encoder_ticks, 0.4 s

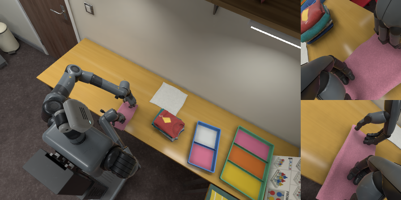R joints 9 9 -64 108 -7 -100 71, 350 53 852, -31 0 -95, 94 -12 -31, 44, tips 17 16 124, 26 77 125, 6 77 124, -15 78 121. L joints 71 45 -95 95 84 -46 -24, 532 79 854, 2 34 -94, -5 94 34, 43, tips 17 -17 123, 26 -77 125, 6 -77 124, -15 -77 121. Torso joints 738. Base. Camera -24 -319 2115, 48 18 -86, 52 -85 11
2149,2148,1323,3280,1964,907,2858,44,17,16,124,26,77,125,6,77,124,-15,78,121,2857,2565,970,3134,3005,1529,1775,43,17,-17,123,26,-77,125,6,-77,124,-15,-77,121,738,0,0,2048

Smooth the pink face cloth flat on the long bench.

2151,2143,1328,3299,1964,883,2850,45,17,16,124,26,78,125,6,78,124,-15,78,121,2862,2573,974,3145,3007,1522,1779,44,17,-17,123,26,-76,125,6,-77,124,-15,-77,121,738,0,0,2048
